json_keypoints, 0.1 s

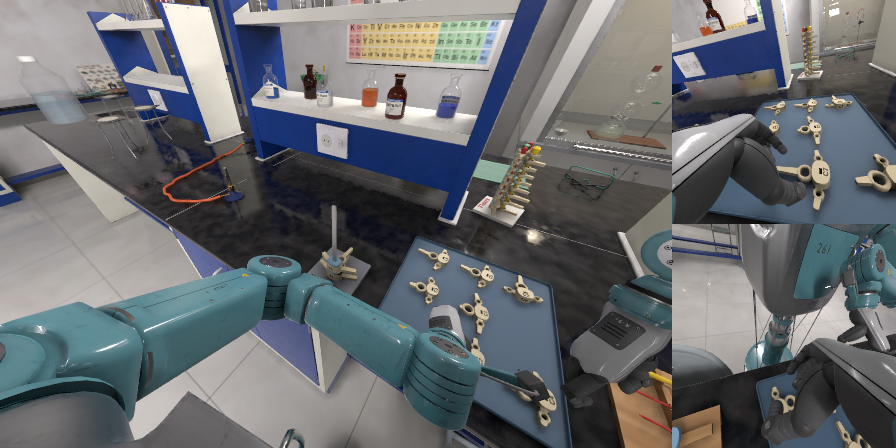R 365 -289 125, -16 -40 -90, -56 79 -25, 28, tips 16 17 106, 16 77 107, 6 43 74. L 386 -109 78, 17 -47 -87, -95 -33 -1, 32, tips 15 -15 124, 15 -79 125, 7 -44 74. Base. Head 23 40. Camera 128 33 527, 71 31 -64, 40 -92 0
{"right": {"points": [383.8, -241.5, 233.9, 377.9, -308.1, 131.4, 351.3, -270.0, 119.4], "thumb": [16.4, 17.3, 106.4], "index": [16.0, 77.4, 107.5], "middle": [6.3, 43.1, 74.3]}, "left": {"points": [365.9, -53.1, 182.1, 361.5, -117.6, 77.7, 410.3, -100.8, 78.0], "thumb": [14.9, -14.7, 124.3], "index": [14.9, -78.8, 125.3], "middle": [6.6, -43.7, 73.7]}, "base": [0.0, 0.0, 0.000], "head": [0.407, 0.693]}

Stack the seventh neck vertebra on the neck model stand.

{"right": {"points": [384.9, -312.8, 229.8, 375.0, -375.1, 124.9, 342.7, -340.4, 118.3], "thumb": [16.3, 16.9, 106.2], "index": [15.8, 77.4, 107.4], "middle": [6.3, 43.1, 74.4]}, "left": {"points": [365.4, -70.9, 165.2, 363.0, -135.4, 60.8, 411.0, -116.9, 60.9], "thumb": [14.8, -14.2, 124.3], "index": [15.0, -79.6, 125.1], "middle": [6.7, -43.6, 73.4]}}
